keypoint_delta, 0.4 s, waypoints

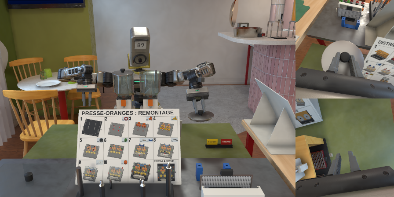R -377 540 1541, -1 96 -29, -100 0 3, 22. L 253 491 1266, 6 68 -73, -100 8 -1, 27. Base. Camera 762, -1 31 95, 100 2 0

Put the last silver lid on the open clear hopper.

R500500500 L440406553444500523420502494 B500500500
